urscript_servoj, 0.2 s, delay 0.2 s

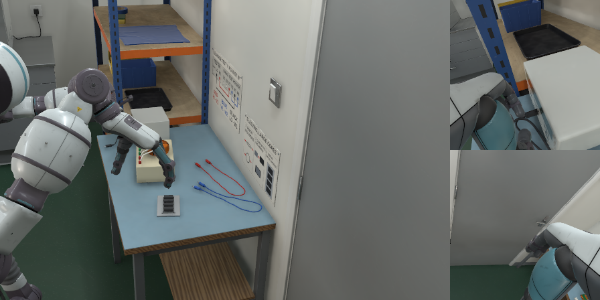R joints 78 32 -41 115 48 -113 53, 656 -111 1303, 0 0 -100, 100 0 0, 119, tips 21 -14 152, 30 130 154, 6 130 154. L joints -36 34 53 104 20 -78 105, 155 882 867, 34 11 -94, 56 -82 10, 11, tips 24 -36 133, 26 -81 135, 8 -54 93. Torso joints 556. Base. Camera 1094 -1122 1974, -19 86 -48, 97 24 4
servoj([1.3661, 0.5623, -0.7176, 2.0141, 0.8419, -1.9742, 0.9217]) # right
rq_move(0) # right
set_thumb([0.021, -0.014, 0.152]) # right
set_index([0.030, 0.130, 0.154]) # right
set_middle([0.006, 0.130, 0.154]) # right
servoj([-0.6214, 0.5997, 0.9206, 1.8217, 0.3545, -1.3656, 1.8372]) # left
rq_move(230) # left
set_thumb([0.024, -0.036, 0.133]) # left
set_index([0.026, -0.081, 0.135]) # left
set_middle([0.008, -0.054, 0.093]) # left
set_torso([0.556])
set_base([0.000, 0.000, 0.0000])

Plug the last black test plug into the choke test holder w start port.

set_thumb([0.021, -0.013, 0.152]) # right
set_middle([0.006, 0.130, 0.155]) # right
servoj([-0.6285, 0.5969, 0.9321, 1.8335, 0.3600, -1.3734, 1.8332]) # left
rq_move(231) # left
set_middle([0.008, -0.054, 0.092]) # left
